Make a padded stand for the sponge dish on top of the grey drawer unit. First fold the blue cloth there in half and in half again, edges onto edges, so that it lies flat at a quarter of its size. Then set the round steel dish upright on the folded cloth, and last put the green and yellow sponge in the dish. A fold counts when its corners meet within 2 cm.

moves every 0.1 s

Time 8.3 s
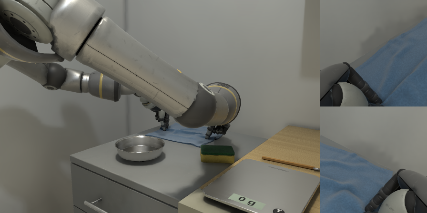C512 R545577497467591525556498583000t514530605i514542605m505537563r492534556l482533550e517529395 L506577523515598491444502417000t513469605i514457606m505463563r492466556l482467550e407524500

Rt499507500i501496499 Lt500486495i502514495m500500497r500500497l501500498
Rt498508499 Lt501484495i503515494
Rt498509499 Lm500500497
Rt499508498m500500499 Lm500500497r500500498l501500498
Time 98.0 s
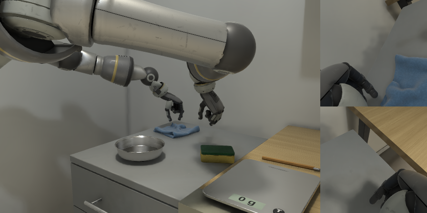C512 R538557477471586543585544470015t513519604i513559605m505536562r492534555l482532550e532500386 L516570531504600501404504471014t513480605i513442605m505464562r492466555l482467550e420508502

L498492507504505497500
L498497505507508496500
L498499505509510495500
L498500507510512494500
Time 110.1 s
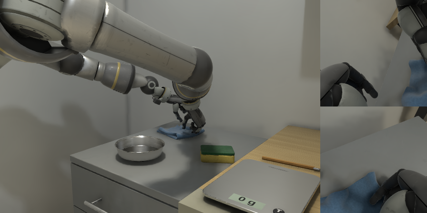C512 R528575509460580545587548493015t513519604i513558605m505536562r492534555l482532550e518511414 L526570532530594516405531492015t513480605i513442605m505464562r492466555l482467550e422511499

L507506488
L503508494
L501510497
L501510498
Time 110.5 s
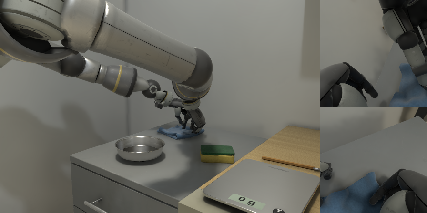C512 R528575509460580545587548493015t513519604i513558605m505536562r492534555l482532550e518511414 L528573528530594516405531492015t513480605i513442605m505464562r492466555l482467550e424513497

Ri499505501 L501510499
L500510500
L499506502
L497503504
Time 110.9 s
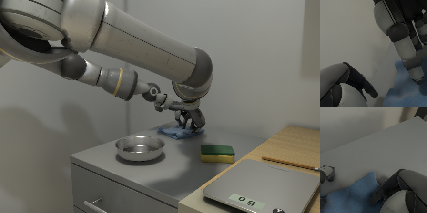C512 R528575509460580545588548493015t513519604i513559605m505536562r492534555l482532550e518511414 L528576528530594516405531492013t513479605i513442605m505464562r492466555l482467550e425515494

L496502506t500501500
L496502506
L496502506t500503500
L496501506t499504500
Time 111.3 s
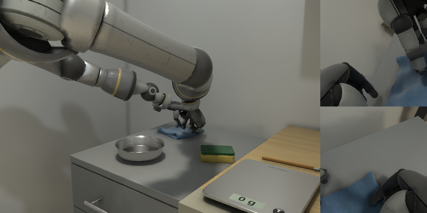C512 R528575509460580545587548493015t513519604i513558605m505536562r492534555l482532550e518511414 L527576530530594516405531492012t514477604i513442605m505464562r492466555l482467550e424516495

L498496505
L499491502t498505500
L497490501t499503500e492488512
Ri499506500 L494493500t500499500e490488513
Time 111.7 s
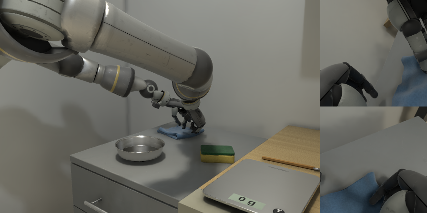C512 R528575509460580545588548493015t513519604i513558605m505536562r492534555l482532550e518511414 L525573531530594516405531492016t512482604i513442605m505464562r492466555l482467550e422513498

Ri498506500 L492498501e490494510
L493503500e492500505
L496506501
L500508501
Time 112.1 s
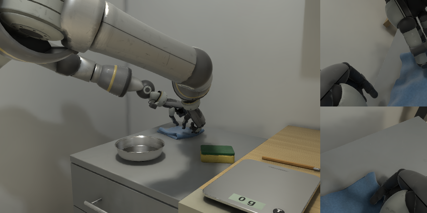C512 R528575509460580545587548493015t513519604i512559605m505536562r492534555l482532550e518511414 L523574531530594516405531492014t513480604i513442605m505464562r492466555l482467550e419512501

L502508502
Ri499506501 L502508503
hold
hold
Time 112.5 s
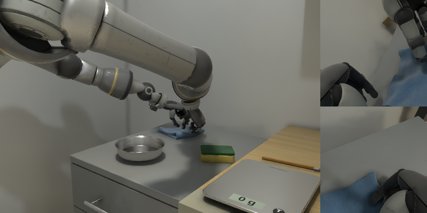C512 R528575509460580545587548493015t513519604i513559605m505536562r492534555l482532550e517511414 L523576532530594516405531492013t513479604i513442605m505464562r492466555l482467550e421515498

L500503500
L500502500t500502501
Ri499505501 L500497500
L500491501t500503501
L500488505
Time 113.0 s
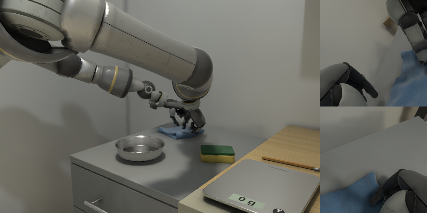C512 R528575509460580545587548493015t513519604i513558605m505536562r492534555l482532550e518511414 L523574532530594516405531492015t513480605i513442605m505464562r492466555l482467550e420513499

L500488508t500500499
L500489511
L500490512t500499500
L500495508
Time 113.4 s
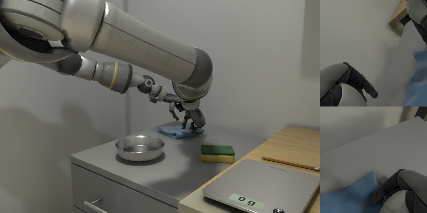C512 R528575509460580545587548493015t513519604i513559605m505536562r492534555l482532550e518511414 L523569537530594516405531492015t513480604i513442605m505464562r492466555l482467550e420512500

hold
hold
hold
R500496500 L500505493
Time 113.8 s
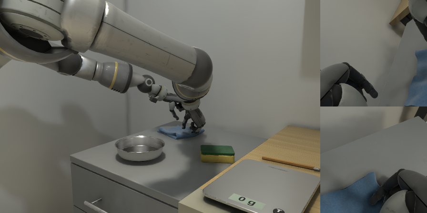C512 R528575509460580545587548493015t513519604i513559605m505536562r492534555l482532550e518511414 L523569537530594516405531492014t513480605i513442605m505464562r492466555l482467550e420512500

R500490501 L500509486
R499489506i499504500 L500510487
R497491512501499500500i500498499 L500508491
R496495519501498500500i501496499 L500509495
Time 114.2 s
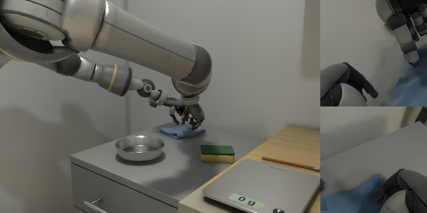C512 R527571512459580545587548494018t513519604i512563606m505536562r492534555l482532550e517509416 L523573532530594516405531492014t513480605i513442605m505464562r492466555l482467550e419512500

R497499524502498500500i501496499 L501510498
R497501522502498500500i500497500 L501510500
R498503517 L500509500
R499506509 L500505500
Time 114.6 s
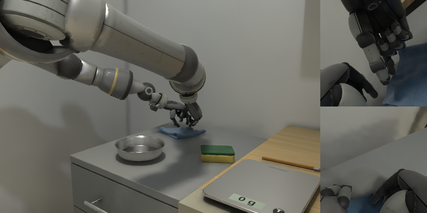C512 R526571520458579545587548497016t513519604i513560605m505536562r492534555l482532550e511509424 L524576532530594516405531492014t513479605i513442605m505464562r492466555l482467550e420515498

R499509504i500499500
R500512500
R500511500 Lt500502500
R498507501
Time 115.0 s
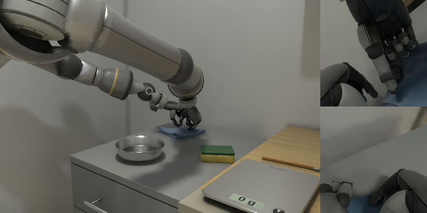C512 R526575521458579545588548497016t513519604i513559605m505536562r492534555l482532550e508511426 L523576532530594516405531492013t512478604i513442605m505464562r492466555l482467550e421515498

R497502502 Lt500503500
R496502503
R496501503 Lt501504500
R496501502
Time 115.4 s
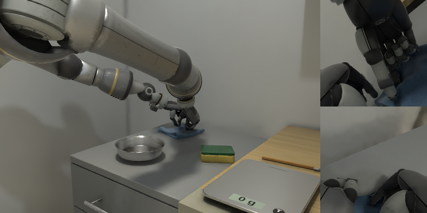C512 R524576522458579545588548497015t513519604i513558605m505536562r492534555l482532550e507511427 L524576532530594516405531492013t512479604i513442605m505464562r492466555l482467550e421515498

R496501502
R497501502 Lt501504501
Ri499502500
Lt501504501
Lt501505501
hold
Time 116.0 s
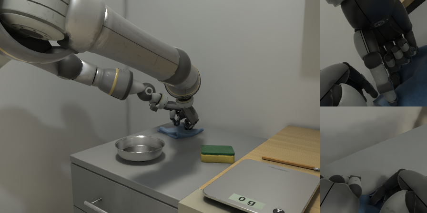C512 R523576523458579545588548497015t513520604i513558605m505536562r492534555l482532550e507511427 L524576532530594516405531492013t512479604i513442605m505464562r492466555l482467550e421515498

R502501499
R504501498i499503501
R506501497
R506501497 Lt501505502
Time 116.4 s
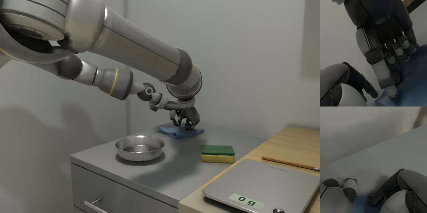C512 R525575522458579545588548497015t513520604i513558605m505536562r492534555l482532550e508511427 L524576532530594516405531492014t512480604i513442605m505464562r492466555l482467550e421515498

R507501497
R506501497 Lt502506501
R504502498
Ri500504500 L499503500
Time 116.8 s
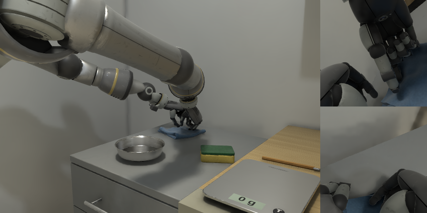C512 R527576521458579545588548497015t513520604i513557605m505536562r492534555l482532550e509511426 L524576532530594516405531492014t513480605i513442605m505464562r492466555l482467550e421515498

R501501500 L499499500t501506501
Ri499505500 L498495500e496490508
L498492501e495488509
L498490504t500500499e495491507
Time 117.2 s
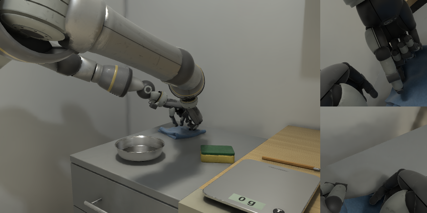C512 R527575521458579545588548497015t513520604i513559605m505536562r492534555l482532550e509511426 L523573532530594516405531492019t513485606i513442605m505464562r492466555l482467550e419512500

Ri499505501 L498490507t500496499e497495504
L498490510t499496499e498497502
L498490512t499497500
L498493510
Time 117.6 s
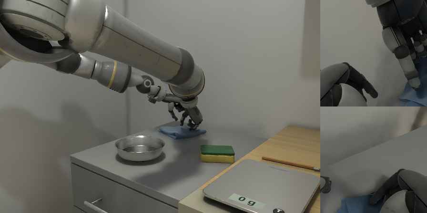C512 R527575521458579545588548497016t513520604i513560605m505536562r492534555l482532550e509511426 L522569536530594516405531492016t513481605i513442605m505464562r492466555l482467550e419510502

L499497505t500499500
hold
Ri499503500 L500500501
hold
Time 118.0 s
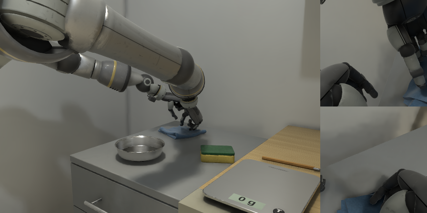C512 R527575521458579545588548497016t513520604i513559605m505536562r492534555l482532550e509511426 L522568538530594516405531492015t513480605i513442605m505464562r492466555l482467550e418510502

hold
R501494499i499503501 Lt500498500i500502500
R503487498500499500500 Lt500496499i500504499
R506486497501497500500i500500501 L501501498503502502500t501483496i502516496m500500498r500500499l501500499
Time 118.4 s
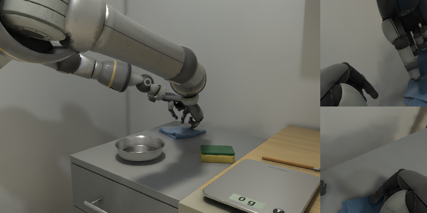C512 R528573521458579545588548497017t513520604i512562606m505536562r492534555l482532550e510510425 L522569537530594516405531492012t513479605i513443605m505464562r492466555l482467550e418510502

R507491495500494499500i501497499 L501502497505504504500t500497500i500502500m500499500r500500501l501500500
R511495493500490498500 L502503495507507505500t501491498i501508498m500499500r499500500
R515497491500487497500 L503504494509509507500t500506502i499494502m500500501r500500501l500500501
R516497490501486497500 L504505492510511508500
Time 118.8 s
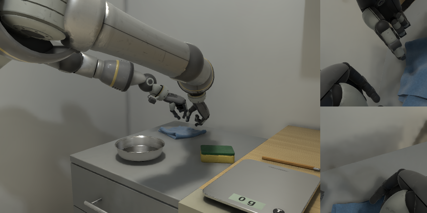C512 R533570517454580538589545512016t513520604i513559605m505536562r492534555l482532550e514508421 L523570535523594525403523506002t513472604i514449604m505463562r492466555l482467550e421509500

R514496492501487497500 L504505492510511508500t499506501
R511498493500491498500 L502505493511511508500
R507499496500494499500 L503505493511511508500
R504500497500497499500 L503505493510510508500
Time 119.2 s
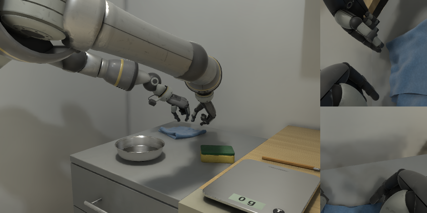C512 R537569514452581533588542523016t513520604i513559605m505536562r492534555l482532550e516508419 L524572533518592536404509525008t513476604i513446605m505464562r492466556l482467550e425509498

L503505493509509507500
L501503496506506505500
L501502497504504504500
hold
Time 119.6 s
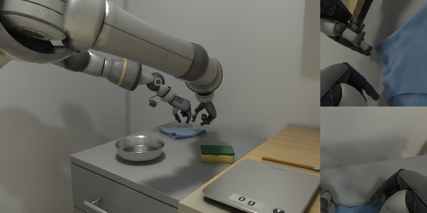C512 R537569514452582533588542523016t513520604i513559605m505536562r492534555l482532550e516508419 L524573531514589543406499534008t513476604i513446605m505464562r492466556l482467550e428508495

L500501499
L500501500500500500500
L500500500
hold
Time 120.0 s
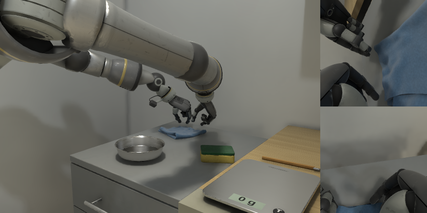C512 R537569514452582533588542523016t513520604i513559605m505536562r492534555l482532550e516508419 L524573531514589543406499534008t513476604i513446605m505464562r492466556l482467550e428508495

L500500500
L500503500500500499500
L499508498
L498510498499500499500
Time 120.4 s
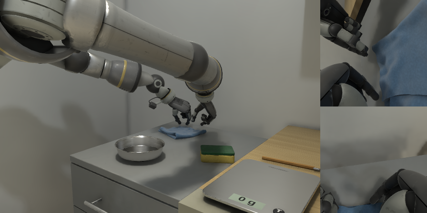C512 R537569514452582533588542523016t513520604i513559605m505536562r492534555l482532550e516508419 L524575531515589543406500534008t513476604i513446605m505464562r492466556l482467550e428509495

L499509499
L500507500
L500507499
L499505500
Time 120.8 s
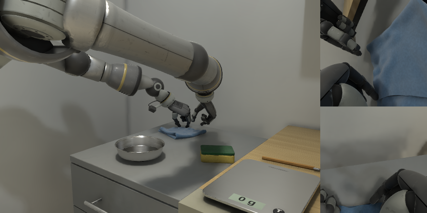C512 R537569514452582533588542523016t513520604i513559605m505536562r492534555l482532550e516508419 L524578530516589542406501534008t513476604i513446605m505464562r492466556l482467550e429511493

L499503500
L499503500500500500500i500499500
Li500499500
Li500498500
Lt500498500i500503500
Lt500496500i500504500
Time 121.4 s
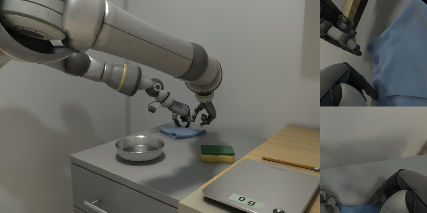C512 R537569514452582533588542523016t513520604i513559605m505536562r492534555l482532550e516508419 L524578530516589542406501534008t512476604i513446605m505464562r492466556l482467550e429512493

hold
Lt500497500i500505500
Lt500497500
Li500503500
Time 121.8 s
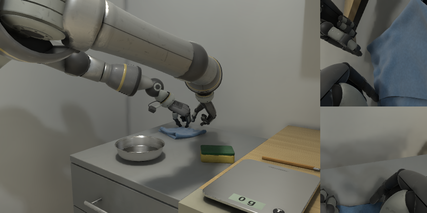C512 R537569514452582533588542523016t513520604i513559605m505536562r492534555l482532550e516508419 L524578530516589542406501534002t512472604i513449606m505464562r492466556l482467550e429512493

L499503501t502485495i503517493m500500499r500500499l500500499
Lt504471486i506531483m500500497r500500497l500500498
Lt505470483i507530481l501500498
Lt504477488i505522487m500500497l501500498
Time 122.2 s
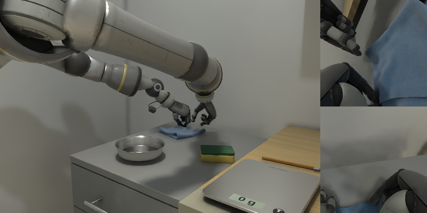C512 R537569514452582532588542523016t513520604i513559605m505536562r492534555l482532550e516508419 L524578530516589542406501534000t512464602i515459603m505464560r492466554l482467549e429512493

Lt506480490i504518489m500500497r500500498l501499498
Lt507487494i502511494r500500498l500500498
Lt504513506i497483508m500500502r500500502l500500501
R500500500 Lr500500502l500501502
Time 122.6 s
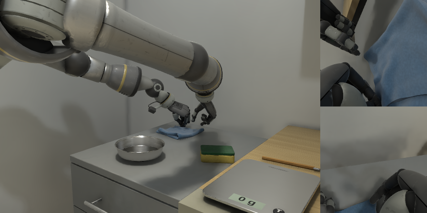C512 R537569514452582533588542523016t513520604i513559605m505536562r492534555l482532550e516508419 L524578531516589542406501534000t508457599i516467600m505464558r492466552l483467547e429512493

Li497484506
Li497485505m500500503r500500502l500500502
Li497484505
R500500500 L500498500t505511503i496479505
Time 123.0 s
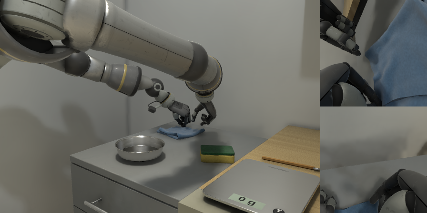C512 R537569514452582533588542523016t513520604i513559605m505536562r492534555l482532550e516508419 L524578530516589542406501534000t507462602i515460603m505464562r492466555l482467550e429512493

L500495500t506515503i496473503
L500493500t504514502i497474500
L500492500t501510500i499491498
L500491500i501503499
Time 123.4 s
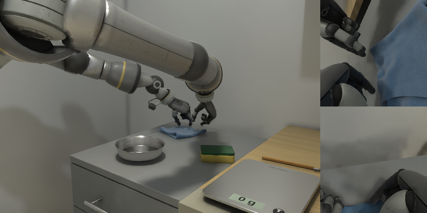C512 R537568514452582533588542523016t513520604i513559605m505536562r492534555l482532550e516508419 L524575530516589542406501534017t512478605i511433605m505464562r492466555l482467550e427510495

L499491501i501509500
L499493501499499500500i501507500
L499496501497497499500
L500498501495495497500
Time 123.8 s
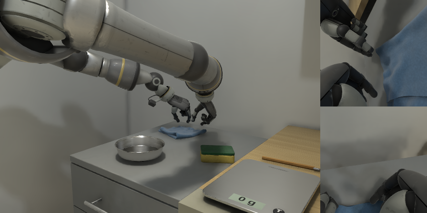C512 R537568514452582533588542523016t513520604i513559605m505536562r492534555l482532550e516508419 L524572531515590541405502532015t512480604i512440605m505464562r492466555l482467550e426508497

L499499502493493496500
L498500502491491495500
L498499503489489494500
L498499503488488493500
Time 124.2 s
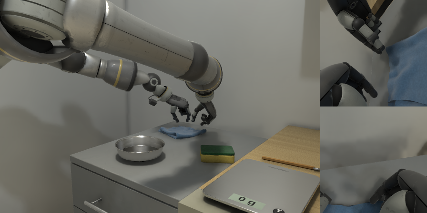C512 R537569514452582533588542523016t513520604i513559605m505536562r492534555l482532550e516508419 L523572532518594529402514516015t512480604i513441605m505464562r492466555l482467550e424509498

L497499503488488493500
L497499504489488494500
L497499504489489494500
L497500503488489493500
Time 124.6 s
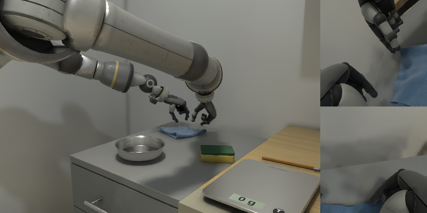C512 R537569514452582533588542523016t513520604i513559605m505536562r492534555l482532550e516508419 L522571533523596517403524495015t512480604i513441605m505464562r492466555l482467550e420511500

L497500504488488493500e493500505
R498501502501499500500 L497500503488488494500
R495500504502496500500 L497499503489488494500
R490501508502493500500 L496500503489488494500
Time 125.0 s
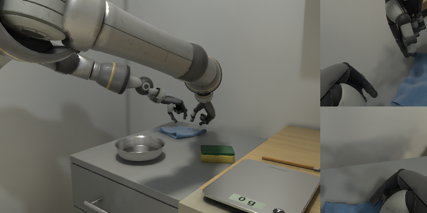C512 R536569515451581532587542528016t513520604i513559605m505536562r492534555l482532550e516508419 L521571534530595505409530473015t512480604i513441605m505464562r492466555l482467550e417511502

R487502512504491500500 L497499503488489493500
R484503514505489500500 L497500504488488493500
R481502515505487500500 L497500503488488494500
R482502516505487499500 L498499503489489494500
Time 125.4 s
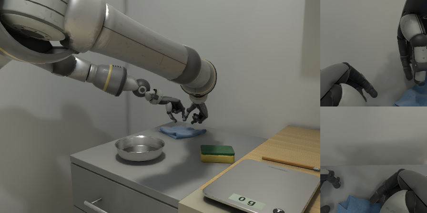C512 R528569521446579528580539545016t513520604i513559605m505536562r492534555l482532550e512510422 L520570535539592494418532452015t512480604i513441605m505464562r492466555l482467550e414513503

R483502514505489500500 L497500503490490494500
R487502511504491500500 L497501502491491495500
R491501508503493500500 L498500502494493497500
R494500505502496500500 L499500501496496498500
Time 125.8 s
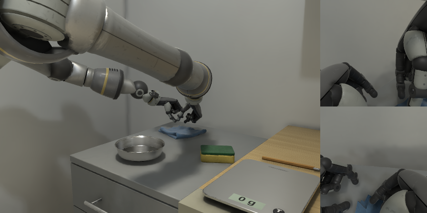C512 R523570526442578526574536557016t513520604i513559605m505536562r492534555l482532550e508511427 L519570536546588489427531439015t512480604i513441605m505464562r492466555l482467550e411517503

R498500502
hold
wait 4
L501499499
hold
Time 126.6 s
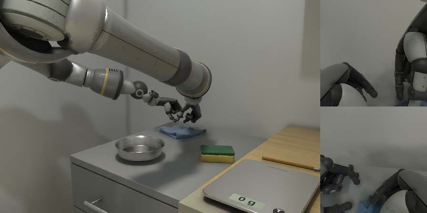C512 R523570526442578526574536557016t513520604i513559605m505536562r492534555l482532550e507511427 L519570536547588488427531439015t512480604i513441605m505464562r492466555l482467550e410517503

L500500499
hold
hold
R503505502 L506504500
